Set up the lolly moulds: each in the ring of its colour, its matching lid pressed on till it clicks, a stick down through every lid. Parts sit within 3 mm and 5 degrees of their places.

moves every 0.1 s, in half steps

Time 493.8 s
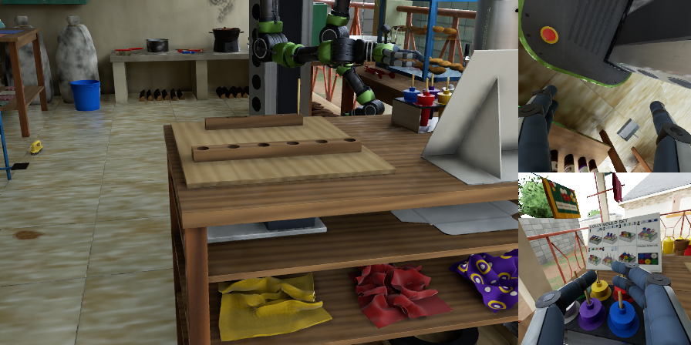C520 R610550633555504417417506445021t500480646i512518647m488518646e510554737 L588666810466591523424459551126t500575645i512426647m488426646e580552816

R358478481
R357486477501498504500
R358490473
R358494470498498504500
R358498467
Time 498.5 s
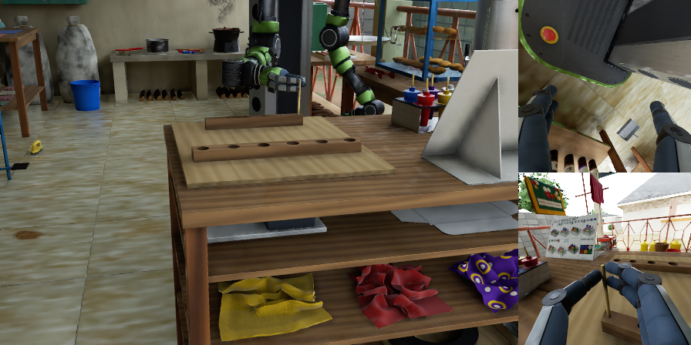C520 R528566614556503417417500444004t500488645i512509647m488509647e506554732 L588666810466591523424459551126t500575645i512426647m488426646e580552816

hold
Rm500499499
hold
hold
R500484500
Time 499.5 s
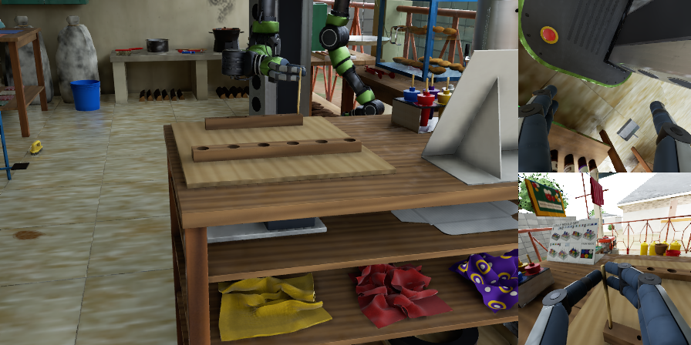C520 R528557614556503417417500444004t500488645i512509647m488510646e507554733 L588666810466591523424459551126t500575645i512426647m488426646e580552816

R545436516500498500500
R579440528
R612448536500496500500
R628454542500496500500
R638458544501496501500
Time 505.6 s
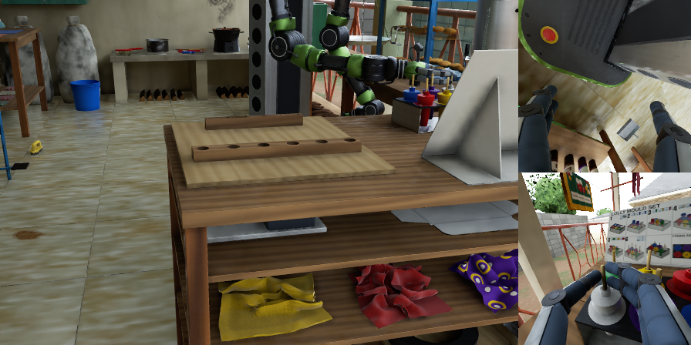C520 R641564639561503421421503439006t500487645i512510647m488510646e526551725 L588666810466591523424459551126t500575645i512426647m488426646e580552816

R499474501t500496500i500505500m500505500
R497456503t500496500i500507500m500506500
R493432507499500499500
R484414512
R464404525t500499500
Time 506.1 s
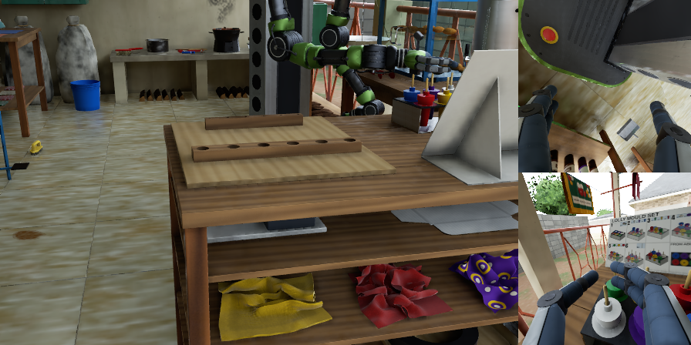C520 R640554640562503421421503438017t500483645i512517647m488516646e524552726 L589666810466591523424459551126t500575645i512426647m488426646e580552816

R444410540499500499500
R434440547
R437474547500500500500
R456496532
R477502519
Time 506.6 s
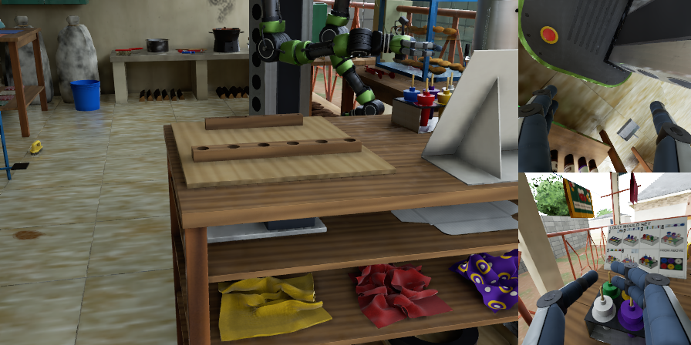C520 R630545647562503421421503438018t500482645i512517647m488516646e515554734 L588666810466591523424459551126t500575645i512426647m488426646e580552816

hold
hold
hold
hold
hold
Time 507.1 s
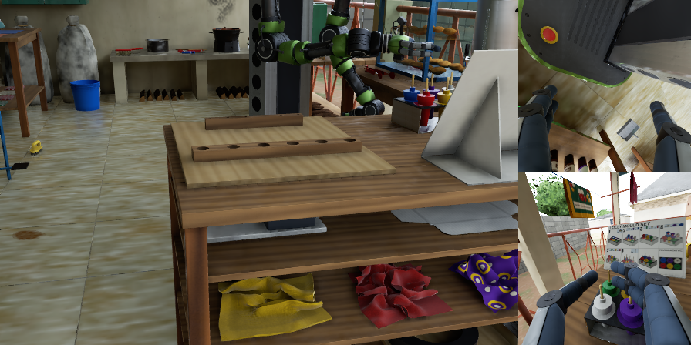C520 R629545648562503421421503438018t500482645i512517647m488516646e514554735 L589666810466591523424459551126t500575645i512426647m488426646e580552816

hold
hold
hold
hold
hold
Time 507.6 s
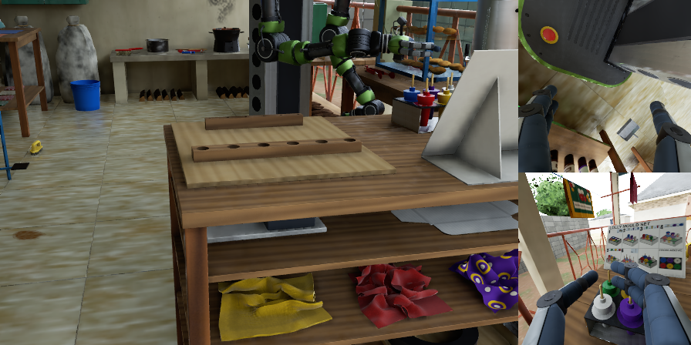C520 R629546648562503421421503438018t500482645i512517647m488516646e514554735 L589666810466591523424459551126t500575645i512426647m488426646e580552816

done
